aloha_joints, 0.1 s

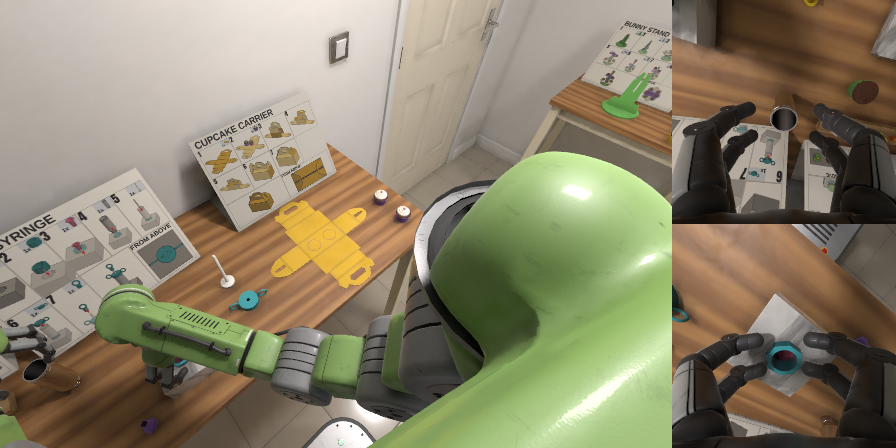R joints -34 11 26 66 46 -129 -44, 471 63 70, 0 0 -100, -56 83 0, 39, tips 18 -27 131, 18 27 130, -18 27 130, -18 -27 131. L joints 10 23 39 47 53 -139 -36, 607 288 175, 0 0 -100, -17 98 0, 63, tips 19 40 147, 18 -40 146, -18 -40 147, -18 40 147. Torso joints 842. Base. Camera 90 -49 822, 46 -42 -79, -67 -74 0
[0.170, 0.396, 0.679, 0.822, 0.931, -2.427, -0.637, 0.50, 0.019, 0.040, 0.147, 0.018, -0.040, 0.146, -0.018, -0.040, 0.147, -0.018, 0.040, 0.147, -0.589, 0.191, 0.454, 1.149, 0.811, -2.255, -0.761, 0.31, 0.018, -0.027, 0.131, 0.018, 0.027, 0.130, -0.018, 0.027, 0.130, -0.018, -0.027, 0.131, 0.842, 0.000, 0.000, 0.000]

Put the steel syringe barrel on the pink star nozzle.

[0.169, 0.396, 0.680, 0.822, 0.931, -2.427, -0.636, 0.50, 0.019, 0.040, 0.147, 0.018, -0.040, 0.146, -0.018, -0.040, 0.147, -0.018, 0.040, 0.147, -0.588, 0.184, 0.483, 1.152, 0.838, -2.296, -0.736, 0.30, 0.018, -0.027, 0.131, 0.018, 0.027, 0.130, -0.018, 0.027, 0.131, -0.018, -0.027, 0.131, 0.842, 0.000, 0.000, 0.000]
